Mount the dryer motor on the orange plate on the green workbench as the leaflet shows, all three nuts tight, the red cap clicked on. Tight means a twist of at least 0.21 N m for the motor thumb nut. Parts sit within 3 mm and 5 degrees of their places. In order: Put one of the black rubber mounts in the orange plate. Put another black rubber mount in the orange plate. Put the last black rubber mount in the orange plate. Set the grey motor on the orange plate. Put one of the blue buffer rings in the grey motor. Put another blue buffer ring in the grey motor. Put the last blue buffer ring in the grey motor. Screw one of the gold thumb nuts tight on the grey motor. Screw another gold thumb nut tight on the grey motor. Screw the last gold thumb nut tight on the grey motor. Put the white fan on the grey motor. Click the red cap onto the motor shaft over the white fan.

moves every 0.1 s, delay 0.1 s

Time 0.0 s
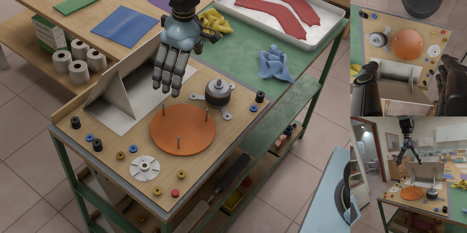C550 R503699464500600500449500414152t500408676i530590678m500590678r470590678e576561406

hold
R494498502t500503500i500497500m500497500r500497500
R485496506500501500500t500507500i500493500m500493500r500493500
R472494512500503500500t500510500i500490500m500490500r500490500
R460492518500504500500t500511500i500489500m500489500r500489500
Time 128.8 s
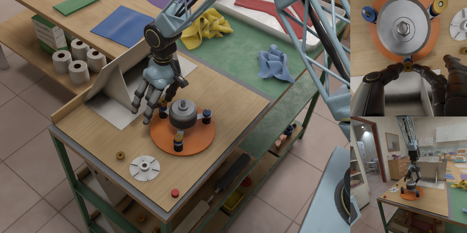C550 R488750479498600497426497433019t500476675i530595676m500519677r470594676e546592433

Rt500507498m500490497
Rt500502499i500501500m500496499
Rt500500499m500499500
R500499500t500499500m500499499
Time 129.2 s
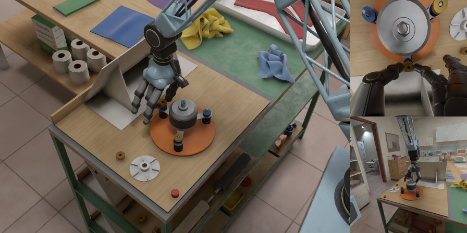C550 R488750479498600498426497433022t500476675i530595676m500522678r470594676e546592432

R501499499m500499499
R507502492501500499500t500499500m500500499
R514506487502500497500t500498500m500502500
R522505499t500495500i500510495m500506500r500510495
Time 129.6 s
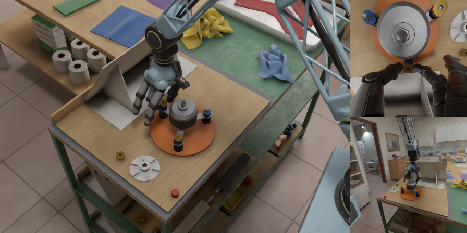C550 R490751477499600498426498433024t500474675i530596676m500522677r470594676e546592432

R525501515501500499500t500496500i500517490r500519489
R512500514i500517490r500520488
R491500502i500515490r500519487
R479501500t500499500i500514489r500514490
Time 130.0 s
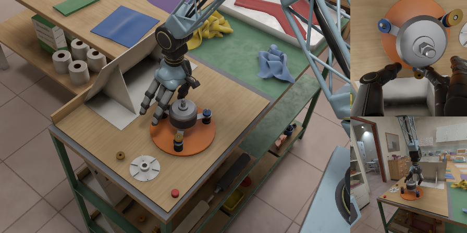C550 R497752480500600499426500432034t500470676i530611668m500527678r470612666e548590432

R478500508i500511491m500503501
R485500516r500505496
R491500518i500504497
R499501519m500493499
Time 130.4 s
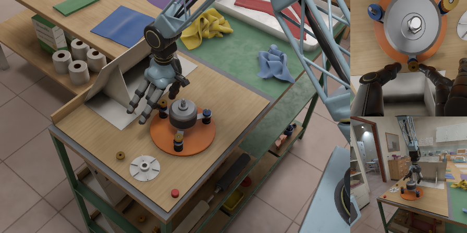C550 R489752483500600499427500432041t500470676i530623658m500535679r470623658e544594433

R504501518m500492498r500501499e500505505
R493501503m500491498e493503497
R477501484m500490498
R467500472
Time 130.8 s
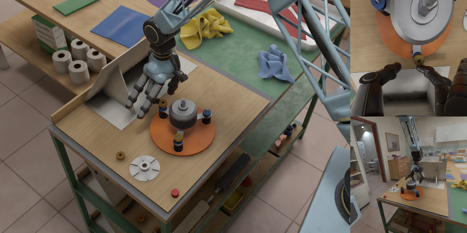C550 R487752486500600499426500433035t500469676i530625657m500528678r470624657e544596435

R470500472m500501500
R491500486
R512500500m500503501
R523500500
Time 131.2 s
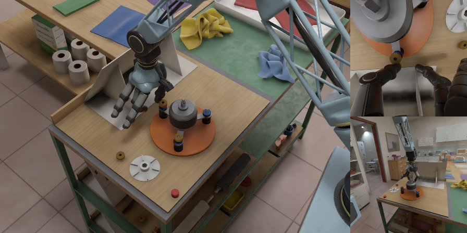C550 R478752478500600500427500432034t500470675i530625657m500527677r470625657e537596429

R525499492
R518499482t500501500
R510500478
R500501476t500506499
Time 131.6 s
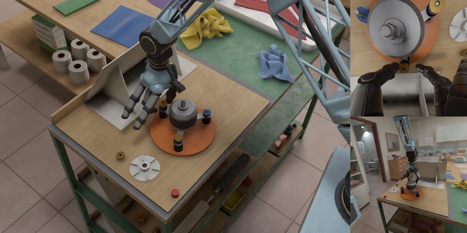C550 R487752475500600500426500432041t500464677i530625657m500528678r470625657e541593429

R495500480t500507499
R505499499t500508499
R520500520t500508499
R531500531
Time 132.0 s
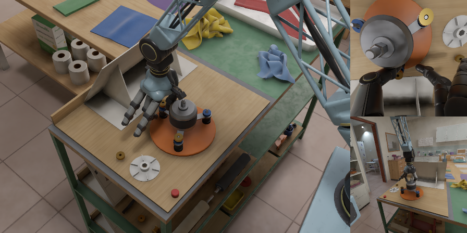C550 R488752471500600500426500432035t500470676i530625657m500528678r470625657e541590426

R529501528t500501500
R510500513t500498500
R490499500t500497500
R481499500
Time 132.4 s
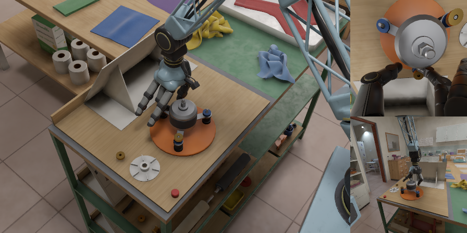C550 R496752480500600499427500432033t500472676i530625657m500528678r470625657e548591432

R479499507m500501500
R485499515
R491499519
R500499521m500493498
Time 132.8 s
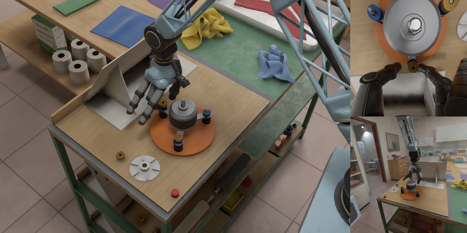C550 R489752483500600499427500432042t500470676i530625657m500535679r470625657e544594433

R504500518m500491498
R493500503m500489497
R478500484m500488497
R466499472m500492498
